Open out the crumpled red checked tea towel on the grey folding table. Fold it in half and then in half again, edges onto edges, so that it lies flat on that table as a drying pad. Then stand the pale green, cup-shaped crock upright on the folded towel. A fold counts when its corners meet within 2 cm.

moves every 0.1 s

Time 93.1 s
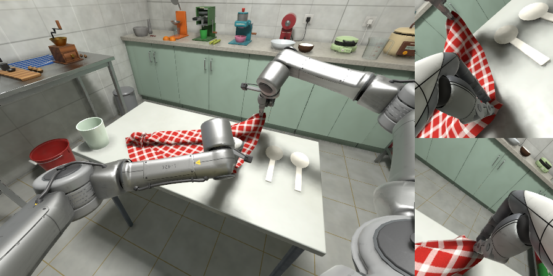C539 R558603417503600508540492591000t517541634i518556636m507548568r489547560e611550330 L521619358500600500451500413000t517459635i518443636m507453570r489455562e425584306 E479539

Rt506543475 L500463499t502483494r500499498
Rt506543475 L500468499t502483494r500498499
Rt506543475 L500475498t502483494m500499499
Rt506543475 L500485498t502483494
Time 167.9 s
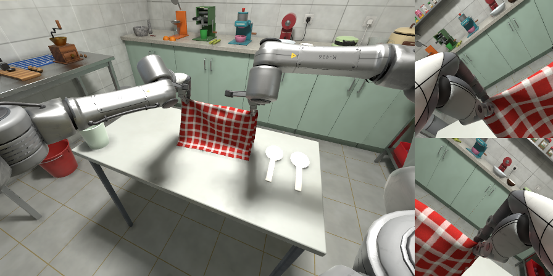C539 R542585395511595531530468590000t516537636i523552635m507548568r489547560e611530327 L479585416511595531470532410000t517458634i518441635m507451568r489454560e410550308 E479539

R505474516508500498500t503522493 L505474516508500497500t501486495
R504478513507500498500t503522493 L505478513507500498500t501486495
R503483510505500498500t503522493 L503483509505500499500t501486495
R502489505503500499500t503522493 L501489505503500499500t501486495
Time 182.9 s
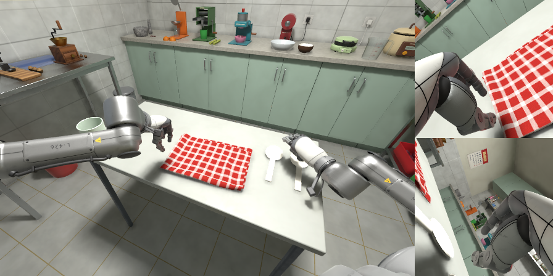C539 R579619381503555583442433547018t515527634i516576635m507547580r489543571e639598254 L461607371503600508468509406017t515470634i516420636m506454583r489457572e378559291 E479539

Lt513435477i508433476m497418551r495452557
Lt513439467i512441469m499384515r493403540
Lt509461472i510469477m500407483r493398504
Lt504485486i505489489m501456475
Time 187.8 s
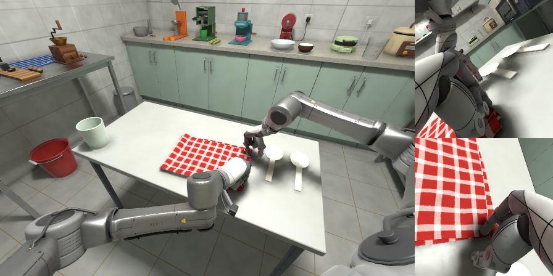C539 R545629379512598482447521582018t515527634i516575635m507547580r489543571e623573316 L532631351535586536440550438000t523452587i519448634m507453580r490457571e415608291 E479539

R499504499 L500505499
Li500501500
hold
Li500501500
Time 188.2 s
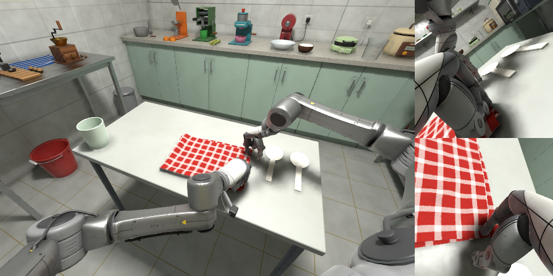C539 R545629379511598483447520582017t515527634i516574635m507547580r489543571e623574316 L532632351535586536440551438000t523452587i518448635m507453580r490457571e415609291 E479539

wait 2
R501502499
R501502501i501502501
R501502502
R501501503i500503501
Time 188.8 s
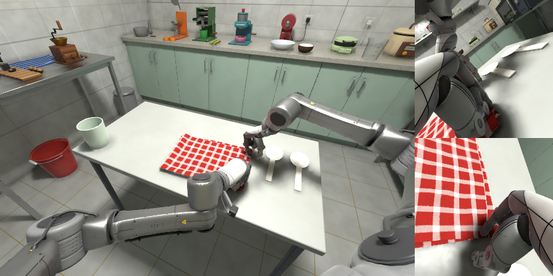C539 R545630380511598483447520582016t515527634i517572635m507547580r489543571e623574317 L532632351535586536440551438000t523452587i519448635m507453580r490457571e415609291 E479539

R501501504
R501501504i499505501
R501501503i499506501
R501501503i498507501
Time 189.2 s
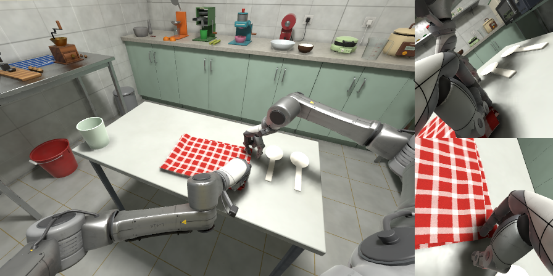C539 R546630382511598483447521582016t515527634i517571635m507547580r489543571e622575317 L532632351535586536440551438000t523452587i518447635m507453580r490457571e415609291 E479539

Ri498508501 Li500502499
Ri498509501
Li501503499
Ri498510501
hold
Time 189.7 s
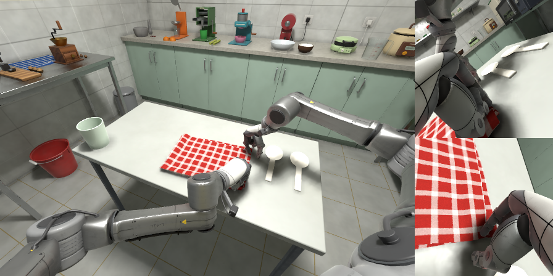C539 R546630382511598483447521582017t515527634i517573635m507547580r489543571e622575317 L532632351535586536440551438000t523452587i519447635m507453580r490457571e415609291 E479539

Ri497511502
Li500502499
L499503498
R500501501i498511501 L499504498
R501501503 Li500501500
R501501504i498511501 L499504499
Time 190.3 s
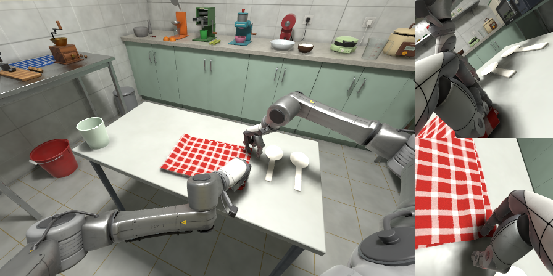C539 R546629383511598483447520582017t515527634i516574636m507547580r489543571e622575318 L532632351535586536440551438000t523452587i518447635m507453580r490457571e415609291 E479539

R501501504i498511501 Li500504499
R501501504
R501501505 Li501506498
R500502504 Li501507498
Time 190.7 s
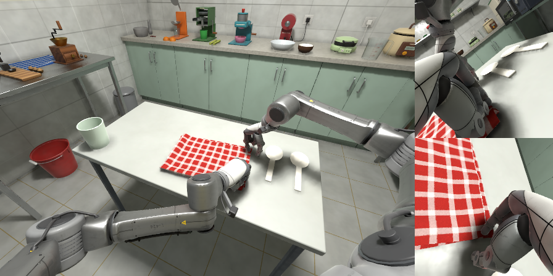C539 R546629385511598483447520582018t515527634i516576636m507547580r489543571e621575319 L532632351535586536440551438000t523452587i518445635m507453580r490457571e415609291 E479539

R500502503
Ri499509500 Li501508497
hold
hold
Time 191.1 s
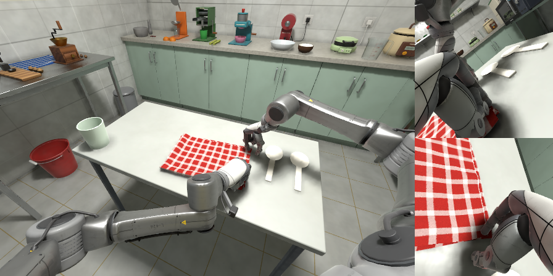C539 R546629386511598483447520582018t515527634i516576635m507547580r489543571e621575319 L532632351536586536440551438000t523452587i518447635m507453580r490457571e415609291 E479539

R500501500i499508501 Li501505498
hold
R500500500 L499502499
R500497500 L499498499
R501493500i499507501 L498491499499500501500e497488507
R501489499i499504500 L496482499499499501500i500504498e495482510
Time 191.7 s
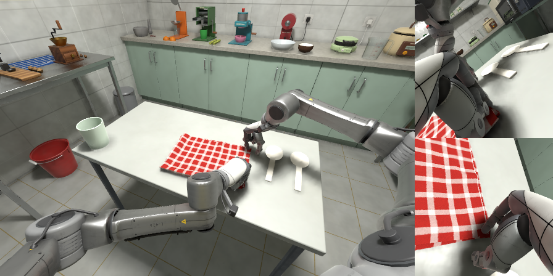C539 R546628385511598483447521582021t515527634i516581636m507547580r489543571e621574319 L532630351535587536440550438000t522453587i519452633m507453580r490457571e414607292 E479539

R502486496i499500500 L490474500498498502500i500502499
R504486493i501494499 L481469502496495504500i500499500
R506487492i501493499 L473466504494493505500
R507490492 L466466506493491506500i500498501
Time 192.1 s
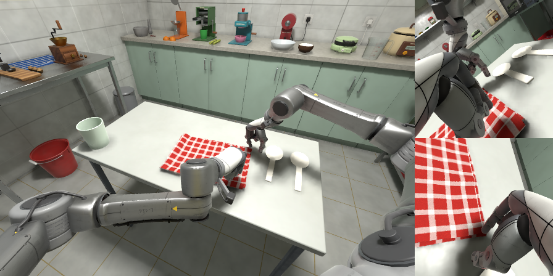C539 R548623384511598483447521582019t515527634i516578635m507547580r489543571e623571317 L524619352529590533442544432000t522453587i519452633m507453580r490457571e409596297 E479539

R505493493i500497500 L460469508492491506500e477457510
R503495495 L455473511492490505500e473459505
L452477514493490504500i499497501e474463501
L452480515493490504500
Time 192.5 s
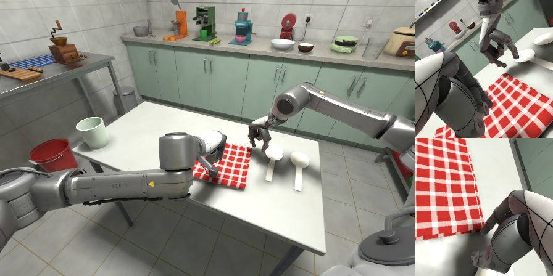C539 R550621382511598483447521582018t515527634i516575635m507547580r489543571e624569315 L506608356519595527450532420000t522452587i519450634m507453580r490457571e398579299 E479539

R500499499 L452481515493490504500
L452481515493490504500
L452482514493490504500
L451481514494490504500e480471492
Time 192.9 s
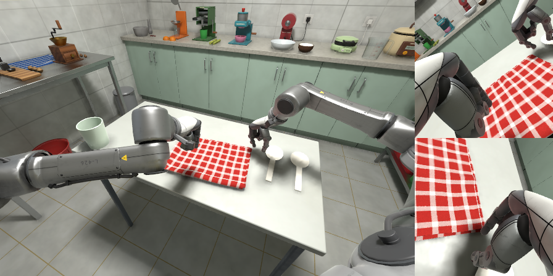C539 R550621382511598483447521582018t515527634i516575635m507547580r489543571e625569315 L486601363510598519461521411000t522452587i519448635m507453580r490457571e388568296 E479539

L452482515494490503500e481471491
L452482515493490503500
L459485512494492503500
L469488509496494503500
